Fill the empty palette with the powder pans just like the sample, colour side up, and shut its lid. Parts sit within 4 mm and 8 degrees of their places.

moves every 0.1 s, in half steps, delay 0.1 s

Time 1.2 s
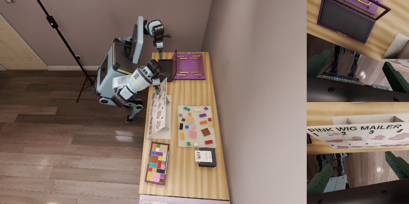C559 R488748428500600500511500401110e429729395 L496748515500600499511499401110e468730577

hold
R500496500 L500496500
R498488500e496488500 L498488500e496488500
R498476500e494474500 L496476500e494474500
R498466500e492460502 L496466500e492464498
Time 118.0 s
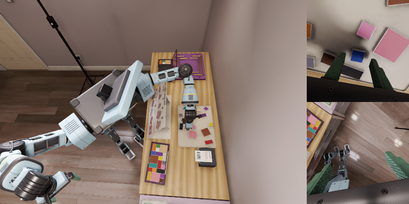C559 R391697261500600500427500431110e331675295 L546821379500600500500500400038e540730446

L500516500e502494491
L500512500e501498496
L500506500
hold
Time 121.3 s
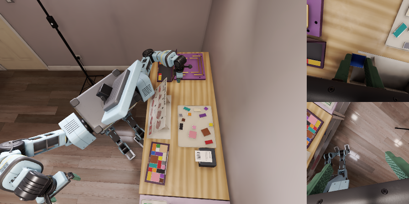C559 R391697261500600500427500431110e331675295 L531777469500600499496499400029e466748508

L452516599
L454524596502502500500
L456534596
L457538595
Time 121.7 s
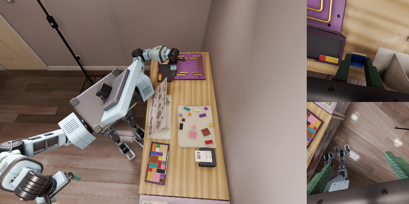C559 R391697261500600500427500431110e330675295 L520782490500600500495500400029e446749508

L457544595500502502500
L459550593
L462552590
L462552590
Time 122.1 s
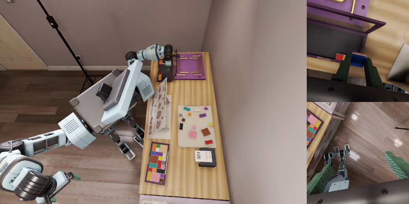C559 R391697261500600500427500431110e330675295 L511792510499600499494499400029e435751505

L462554590
L462558590e483528487
L466560589e498536490
L470562586
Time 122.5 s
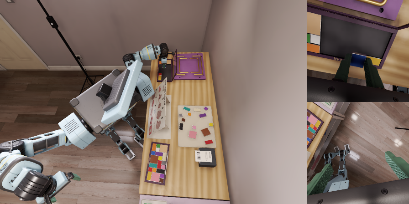C559 R391697261500600500427500431110e331676295 L503804530499600499494499400029e432757502

L475560581502502500500
L481556574
L486550558
L492538539
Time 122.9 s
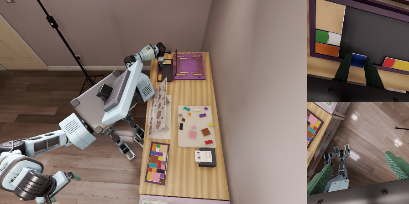C559 R391697261500600500427500431110e331676295 L498816547500600499493499400029e435760502

L498524519
L500510508
hold
L502498500
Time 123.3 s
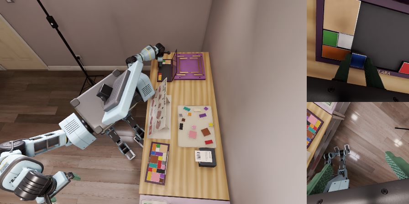C559 R391697261500600500427500431110e331676295 L497821551500600500493500400029e437761503

hold
hold
L500504498
L500506498
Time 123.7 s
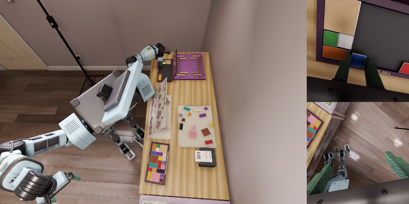C559 R391697261500600500427500431110e331676295 L497821551500600500493500400029e437761503

L502508500500498500500
L502510500
hold
L498504500
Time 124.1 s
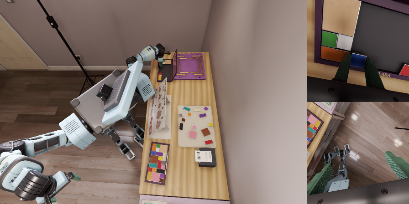C559 R391697261500600500427500431110e331676295 L497823550500600500494500400029e437762502

L497502503
L495500503
hold
L498500500
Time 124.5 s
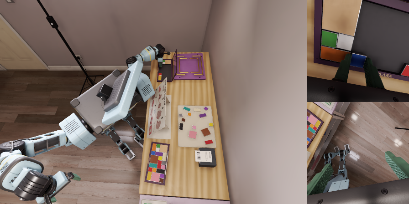C559 R391697261500600500427500431110e331676295 L496823551500600500494500400029e437762502

hold
hold
L498500502
L499500504
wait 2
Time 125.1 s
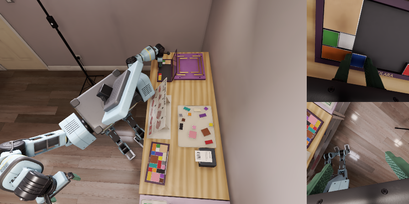C559 R391697261500600500427500431110e331676295 L496823551500600500494500400029e437762502

hold
L500500500500500500514
L500500500500500500509
hold
hold
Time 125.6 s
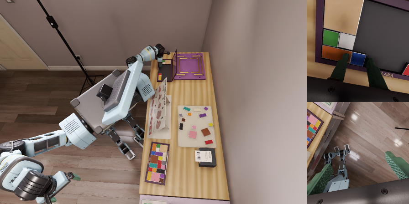C559 R391697261500600500427500431110e331676295 L496823551500600500494500400038e437762502

L502492498
L505476493
L510460479
L520448461
L531440444
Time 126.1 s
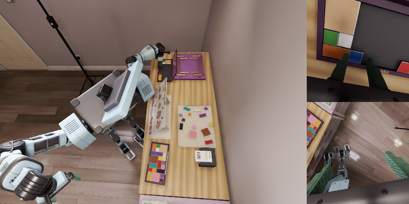C559 R391697261500600500427500431110e331676295 L498817548500600500494500400038e435759503

L538434430
L543434425
L543436425498498500500
L547438424498496500500
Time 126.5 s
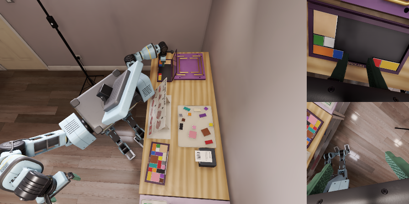C559 R391697261500600500427500431110e331676295 L506803533500600501494501400038e436755504

L548444422498494500500
L552448421
L554450421500496498500e548494512
L556456418500494498500
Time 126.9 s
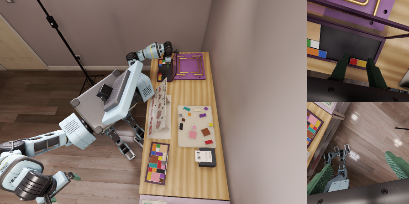C559 R391697261500600500427500431110e331675295 L517791517499600500498500400038e443752507

L555464414498494500500
L555472414498494500500
L559480413500494500500
L558492411500494500500
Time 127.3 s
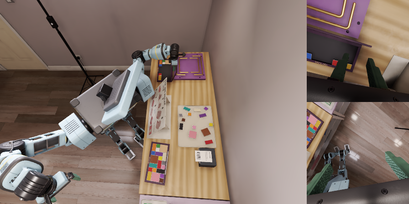C559 R391697261500600500427500431110e331675295 L529783498500600500503500400038e458750508

L560502409498496500500
L559514407498494500500
L558522408500494500500
L556530410500494498500
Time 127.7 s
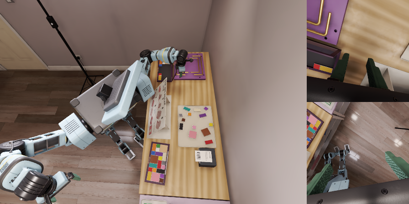C559 R391697261500600500427500431110e331675295 L541785478499600500507500400038e476750507

L554534410500494498500
L550536411500494498500
L548540410500494500500e578484473
L548542412498494500500e577478469
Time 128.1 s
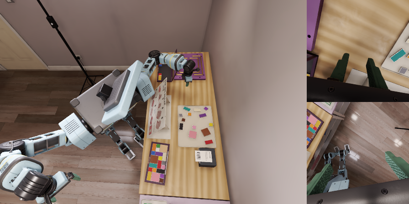C559 R391697261500600500427500431110e331675295 L553792459500600501512501401038e493748502

L546544410498494498500
L546546410500496498500
L546546410500496498500
L548542410500494498500
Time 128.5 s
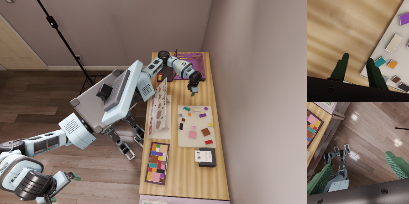C559 R391697261500600500427500431110e331675295 L563802439500600501515501401038e510743492

L546540412
L546540412498496500500
L546540412498496500500
L545538416
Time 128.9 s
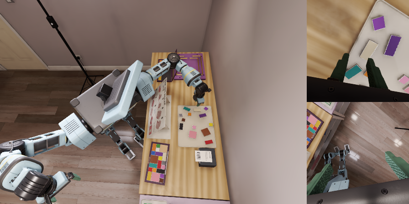C559 R391697261500600500427500431110e331675295 L573811420499600500519500402038e527736475

L543536425500498498500
L535532443
L523528464e525490447
L510520481
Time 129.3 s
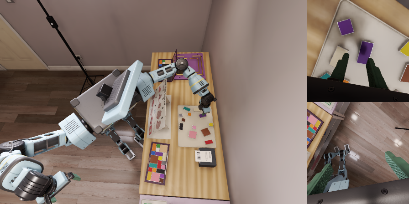C559 R391697261500600500427500431110e331675295 L581818405500600501521501402038e536733459

L505508493
hold
hold
hold
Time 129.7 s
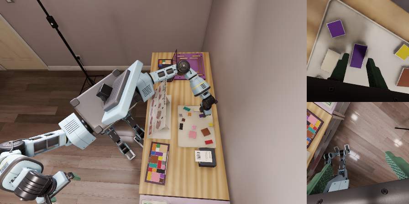C559 R391697261500600500427500431110e331675295 L582820404500600500520500402038e537733457

L500508498
L500516498
L498518500
L500516500
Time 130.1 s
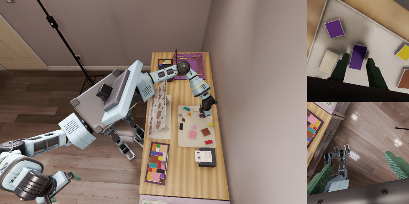C559 R391697261500600500427500431110e331675295 L582823404500600500520500402038e537733456

L500510500e503496493
L500504500e503492493
Le501492496
hold
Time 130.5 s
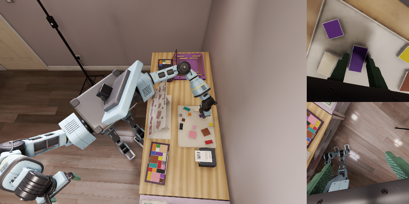C559 R391697261500600500427500431110e331675295 L582824404500600500520500402038e537732455

hold
L500502502
hold
L500502500
L500504500
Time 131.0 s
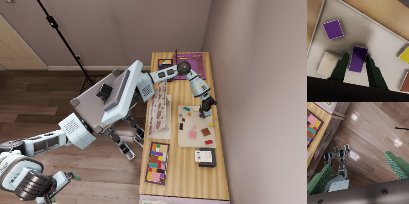C559 R391697261500600500427500431110e331675295 L582824404500600500520500402038e537732455

hold
hold
hold
L500500500500500500487
hold
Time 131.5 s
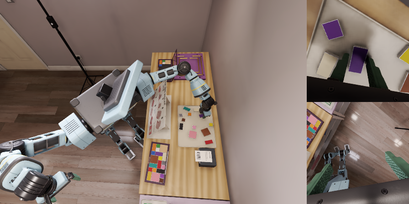C559 R391697261500600500427500431110e331675295 L582825404500600500520500402038e538732455

hold
hold
L498492502
L495476505500500500495
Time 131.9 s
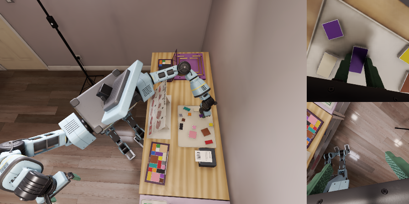C559 R391697261500600500427500431110e331675295 L582824404500600500520500402029e537732455

L487462523
L476458548
L466460571
L459458583500502502500
